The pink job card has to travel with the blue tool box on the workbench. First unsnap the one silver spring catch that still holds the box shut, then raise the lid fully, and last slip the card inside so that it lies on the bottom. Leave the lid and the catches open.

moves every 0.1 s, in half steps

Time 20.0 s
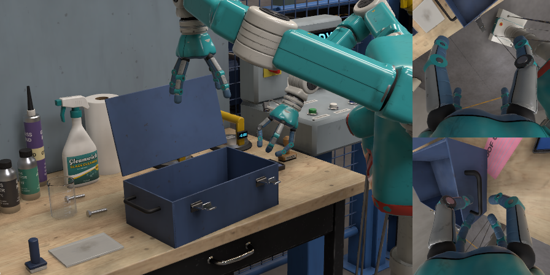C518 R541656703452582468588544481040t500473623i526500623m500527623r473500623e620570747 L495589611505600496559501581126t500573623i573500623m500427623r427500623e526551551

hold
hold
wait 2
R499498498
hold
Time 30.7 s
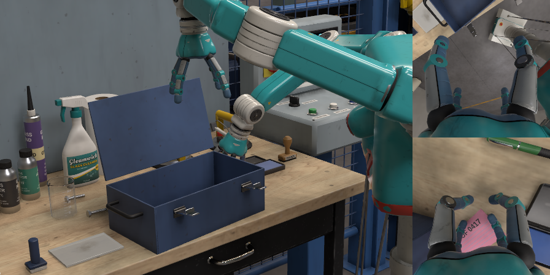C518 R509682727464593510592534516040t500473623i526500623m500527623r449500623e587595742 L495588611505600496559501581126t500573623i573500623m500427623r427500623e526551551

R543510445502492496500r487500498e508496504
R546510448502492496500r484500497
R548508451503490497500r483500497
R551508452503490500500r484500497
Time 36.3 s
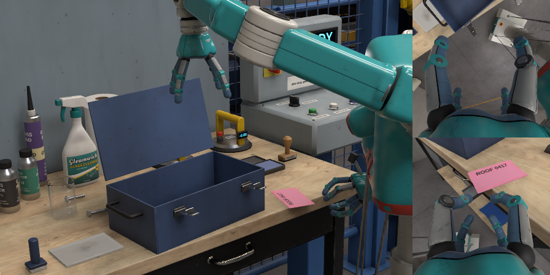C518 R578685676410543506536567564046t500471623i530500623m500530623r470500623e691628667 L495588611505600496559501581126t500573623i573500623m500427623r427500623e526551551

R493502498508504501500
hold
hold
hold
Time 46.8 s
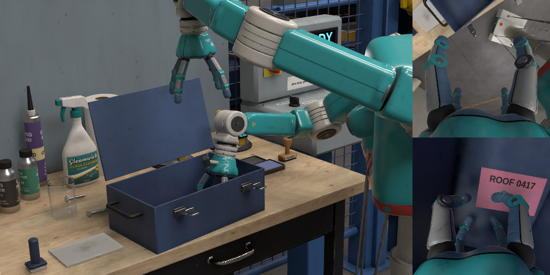C518 R503678664480593468476527593051t500468623i532500623m500533623r468500623e578638713 L495588611505600496559501581126t500573623i573500623m500427623r427500623e526551551

hold
hold
R506480511504500499500i499500500
R509460521506498498500
R503436520
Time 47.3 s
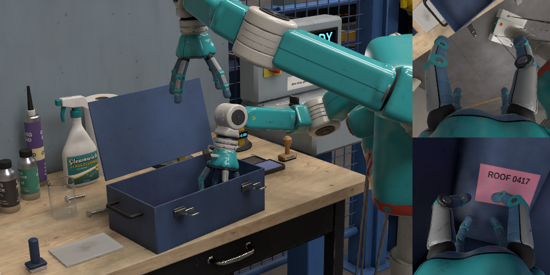C518 R503673667481594471476525594051t500468623i532500623m500533623r468500623e578636715 L495588611505600496559501581126t500573623i573500623m500427623r427500623e526551551

R499416511
R495406507
R494404502e474466506
R496404501500498503500e474468503
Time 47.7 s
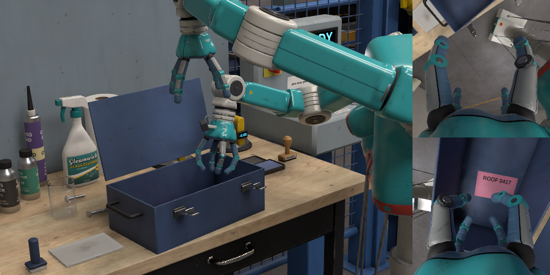C518 R502653668481594470475524594051t500468623i532500623m500533623r468500623e573629718 L495588611505600496559501581126t500573623i573500623m500427623r427500623e526551551

R497404500
R497404503500500503500
R497410500500500503500e475442517
R500444500e485456517
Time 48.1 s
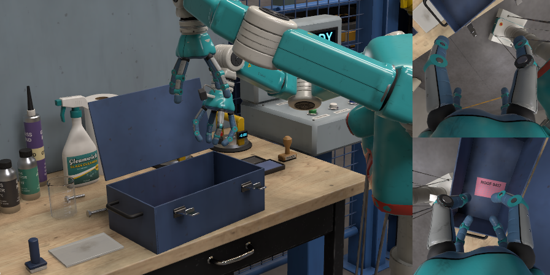C518 R501634669479593471474524594051t500468623i532500623m500533623r468500623e567618720 L495588611505600496559501581126t500573623i573500623m500427623r427500623e526551551

R501478502e496484508
hold
hold
hold
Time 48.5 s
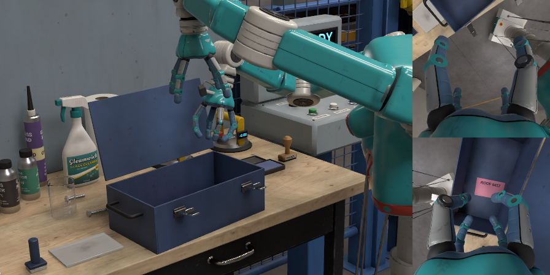C518 R501634669479593470474524594051t500468623i532500623m500533623r468500623e566616721 L495588611505600496559501581126t500573623i573500623m500427623r427500623e526551551

hold
hold
hold
hold
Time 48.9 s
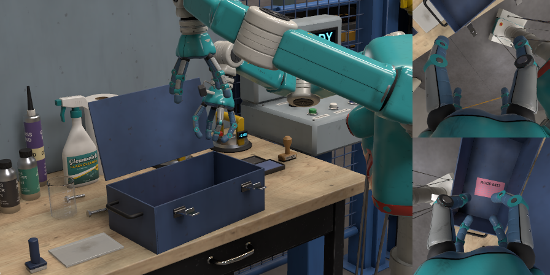C518 R501634669479593470474524594051t500468623i532500623m500533623r468500623e566616721 L495588611505600496559501581126t500573623i573500623m500427623r427500623e526551551

hold
hold
hold
hold
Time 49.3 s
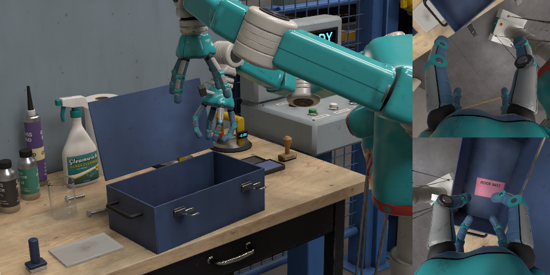C518 R501634669479593470474524594051t500468623i532500623m500533623r468500623e566616721 L495588611505600496559501581126t500573623i573500623m500427623r427500623e526551551

done
